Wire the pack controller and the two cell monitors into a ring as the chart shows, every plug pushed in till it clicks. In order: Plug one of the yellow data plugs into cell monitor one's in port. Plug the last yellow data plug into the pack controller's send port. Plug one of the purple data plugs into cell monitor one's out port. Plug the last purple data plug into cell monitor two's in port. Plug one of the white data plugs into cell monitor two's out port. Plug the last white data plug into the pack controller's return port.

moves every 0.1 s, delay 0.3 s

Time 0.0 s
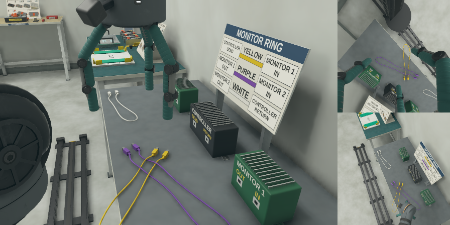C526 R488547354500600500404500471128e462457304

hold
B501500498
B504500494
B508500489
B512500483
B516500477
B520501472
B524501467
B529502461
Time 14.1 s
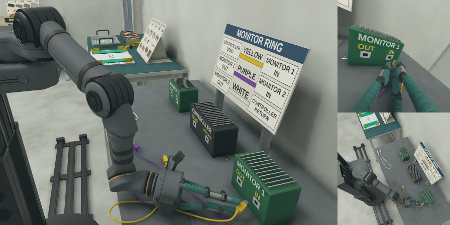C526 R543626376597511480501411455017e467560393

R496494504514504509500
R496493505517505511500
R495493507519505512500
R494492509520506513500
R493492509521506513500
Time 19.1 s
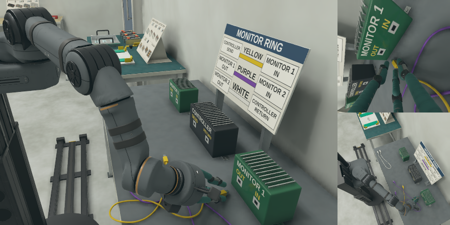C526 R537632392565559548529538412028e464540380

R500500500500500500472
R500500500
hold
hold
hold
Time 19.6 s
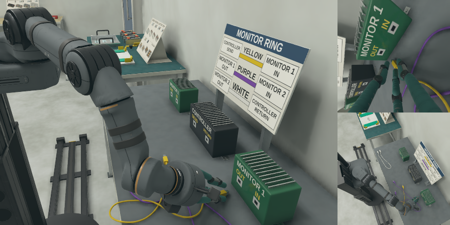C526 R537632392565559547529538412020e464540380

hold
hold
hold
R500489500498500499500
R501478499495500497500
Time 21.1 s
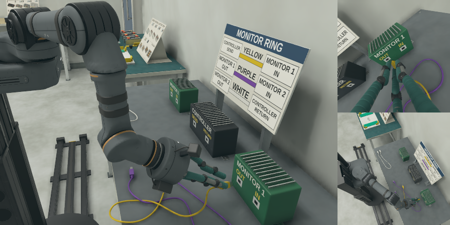C526 R535617385584552516531478407017e465521381

R495501487478501487500
R495500487478501487500
R495500487478500488500
R496502487478500488500
R501507491480500488500
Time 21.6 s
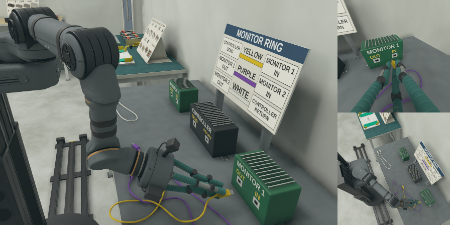C526 R532618377595530495518433428017e463535379

R508512496482500489500
R515516502488500493500
R520518506493501496500
R521513507
R519506506499501500500
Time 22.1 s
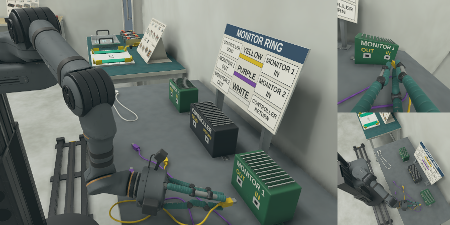C526 R535622373599510490504413451017e460556383

R512502503e502500508
R504501501500500501500e500498501
Re499498499
hold
hold
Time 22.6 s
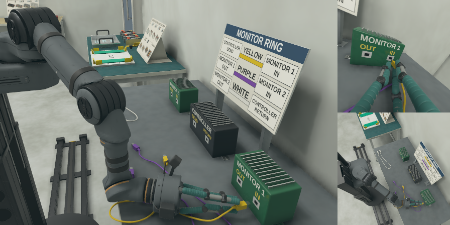C526 R542626375599508488502411454017e462562390

hold
hold
R504500502499501501500
R509501504499502502500
R510501504499502502500
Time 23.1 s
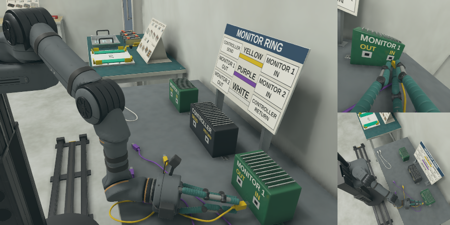C526 R542626376599508488502411454017e462562390

R507500502
R503500501
R501500500
hold
hold
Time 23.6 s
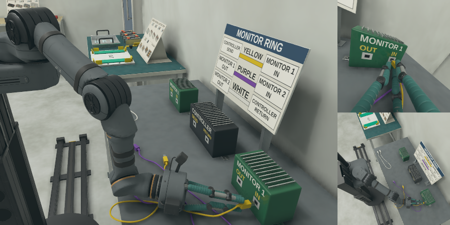C526 R546626377598510486503411455017e466561393

hold
R502500500
R505500501
R506500502501500499500
R505500502
R505501502500500499500
R507501503
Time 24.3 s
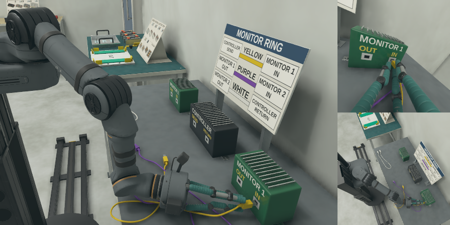C526 R548626377599510486503411455017e466561394

R508500504
R508500504500499500500
R509500505
R511500505
R513500506
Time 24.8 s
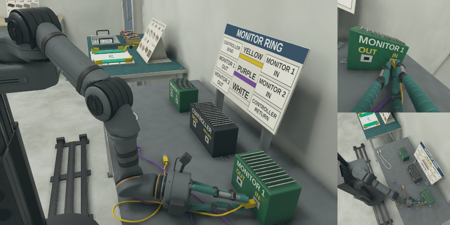C526 R549627378599509485501411455017e467563395

R514500507
hold
R501501501500499500500
hold
hold
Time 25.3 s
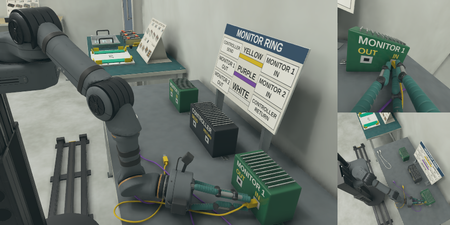C526 R550627378598508484500411454017e467563397

hold
hold
hold
R500499502500498501500
R499499501500498501514
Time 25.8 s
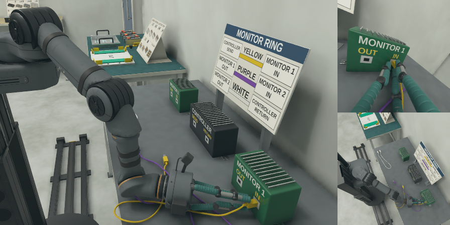C526 R550627378599508485500411454017e467564396

R499499501500499500511
hold
hold
R498500499
R490498501
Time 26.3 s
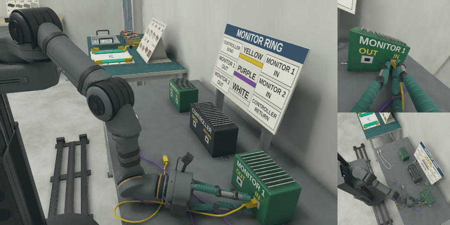C526 R550626379599508486501411454027e467563396

R481494503500499501500
R476484503501498503500
R476472503503495506500
R480460504506492510500
R483453507508489513500
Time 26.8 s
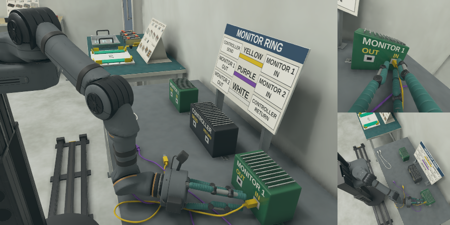C526 R544625380599510487503411454028e467556391

R482462513509487515500
R481476517510485517500
R481489519511485518500
R480496520511486518500
R479499521510486518500
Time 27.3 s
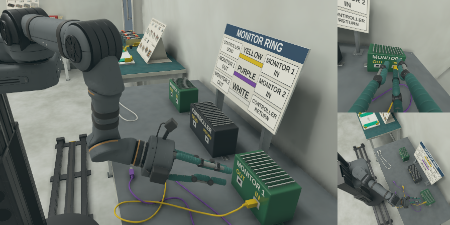C526 R533605384594534507532422446028e462518379

R479499521510485518500
R479498521510485519500
R479498520510486519500
R479498520510487519500
R478498520510486519500
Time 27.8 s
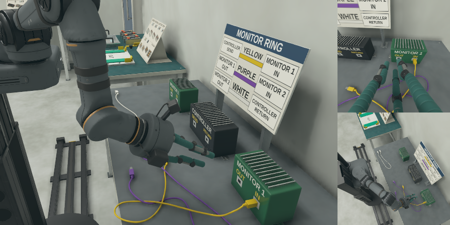C526 R522602396572558539569450447028e456502380

R478498520510486519500
R478498520510486519500
R478498521510486519500
R479497521510486519500
R479497520511486519500
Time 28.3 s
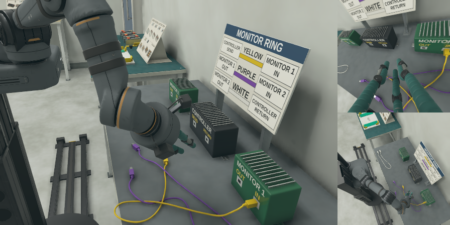C526 R510601407536567565592487462028e459503382

R478497519510486519500
R479497519510487517500
R481497518509488516500
R484498515508490514500
R488498512506492511500
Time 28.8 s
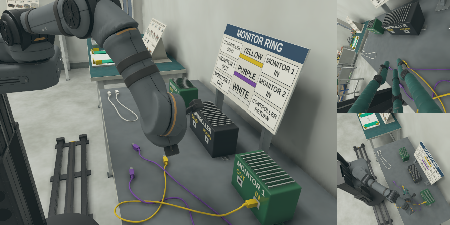C526 R498599417494559580596526488028e468518386

R493499507504495506500
hold
hold
hold
hold
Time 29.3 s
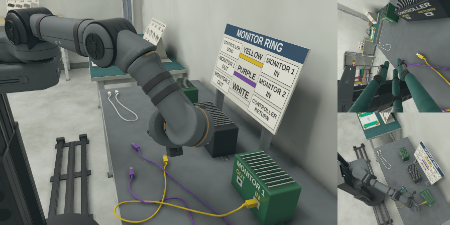C526 R492598423472547584590544505028e472529389

R500504500e499506499
R500512500e500512500
R500519500e500519500
R501524500e500524500
R500525500e500525500
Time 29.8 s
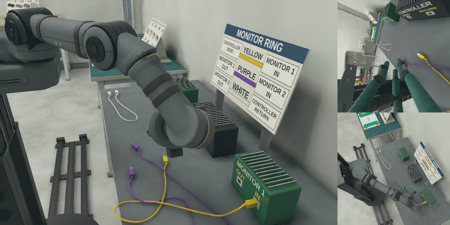C526 R492599423472547584590544505028e472532389

R500522500e500521500
R500521500e500520500
R500521500e500520500
R500522500e499521500
R501521500e500521500
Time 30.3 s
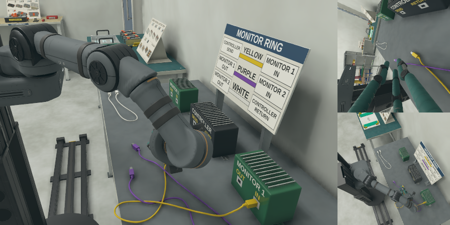C526 R492612423472547584590544505028e472545389

R500516500e501517500
R500509500e499509499
Re500502500
hold
hold
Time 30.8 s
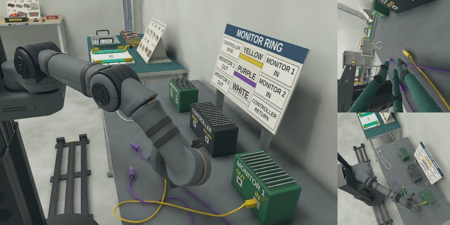C526 R492622424472547584590544505028e472554389

hold
hold
R508505505
R515510510500501501500
R518514513
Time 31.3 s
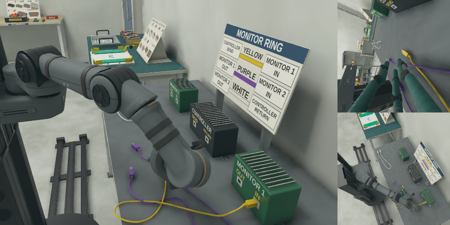C526 R492622424472547584590544505028e472554389

R517516512500501500500
R510518509
R504518505
R502512502
hold
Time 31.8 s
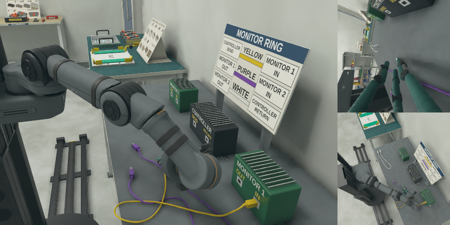C526 R499630429472547584589545504028e476568395

R501501499
R501501499500501500490
R501501499500500500472
hold
hold
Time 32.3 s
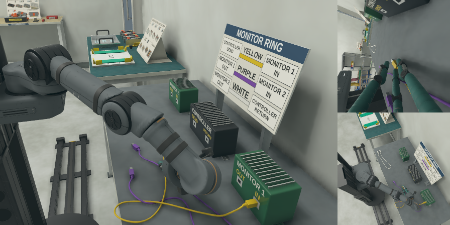C526 R500633430473547584589545504027e475573396

hold
hold
hold
hold
hold
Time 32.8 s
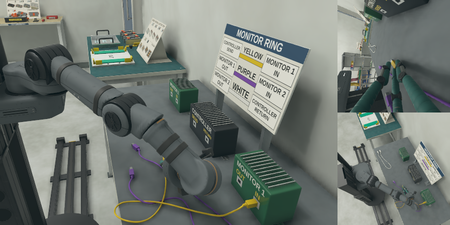C526 R500633430473547584589545504017e475574397

hold
Re503494502
R500498500
R501491500499502498500e507467502
R500483500497503496500
R500478502495505494500
